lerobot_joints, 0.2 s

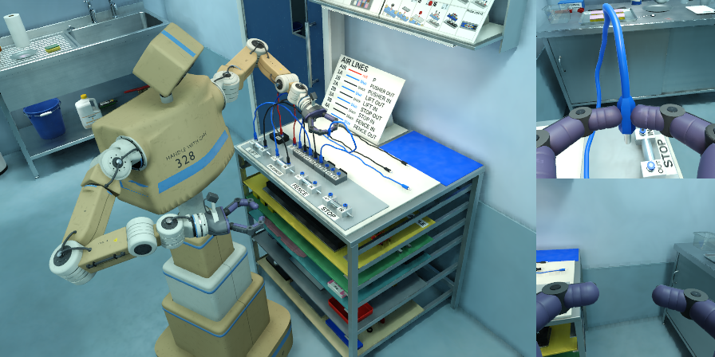R joints 34 63 -25 121 -28 2 167, 478 -197 374, 64 76 -9, 77 -64 0, 40, tips 0 -28 130, 0 28 131. L joints 74 107 -100 131 5 6 165, 392 371 280, 82 -49 -28, -52 -86 0, 6, tips 0 12 129, 0 -10 130. Torso joints 586. Base. Camera 1066 -950 1157, -48 66 -58, 84 53 -10
{"right_j1.pos": 34.3, "right_j2.pos": 63.1, "right_j3.pos": -24.6, "right_j4.pos": 120.9, "right_j5.pos": -27.7, "right_j6.pos": 2.1, "right_j7.pos": 166.9, "right_grip.pos": 32, "right_thumb_x.pos": 0.0, "right_thumb_y.pos": -28.4, "right_thumb_z.pos": 130.4, "right_index_x.pos": 0.0, "right_index_y.pos": 28.0, "right_index_z.pos": 130.8, "left_j1.pos": 74.1, "left_j2.pos": 107.2, "left_j3.pos": -100.4, "left_j4.pos": 130.6, "left_j5.pos": 4.8, "left_j6.pos": 6.4, "left_j7.pos": 164.5, "left_grip.pos": 4, "left_thumb_x.pos": 0.0, "left_thumb_y.pos": 11.9, "left_thumb_z.pos": 129.4, "left_index_x.pos": 0.0, "left_index_y.pos": -10.2, "left_index_z.pos": 130.4, "t1.pos": 586.0, "forward.pos": 0.0, "left.pos": 0.0, "turn_left.pos": 0.0}

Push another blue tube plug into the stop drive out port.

{"right_j1.pos": 34.4, "right_j2.pos": 63.1, "right_j3.pos": -24.6, "right_j4.pos": 120.9, "right_j5.pos": -27.8, "right_j6.pos": 2.1, "right_j7.pos": 166.9, "right_grip.pos": 31, "right_thumb_x.pos": 0.0, "right_thumb_y.pos": -28.4, "right_thumb_z.pos": 130.4, "right_index_x.pos": 0.0, "right_index_y.pos": 28.0, "right_index_z.pos": 130.8, "left_j1.pos": 74.1, "left_j2.pos": 107.2, "left_j3.pos": -100.4, "left_j4.pos": 130.5, "left_j5.pos": 4.8, "left_j6.pos": 6.4, "left_j7.pos": 164.5, "left_grip.pos": 0, "left_thumb_x.pos": 0.0, "left_thumb_y.pos": 0.9, "left_thumb_z.pos": 123.0, "left_index_x.pos": 0.0, "left_index_y.pos": 9.6, "left_index_z.pos": 116.4, "t1.pos": 586.0, "forward.pos": 34.4, "left.pos": -46.4, "turn_left.pos": 5.9}
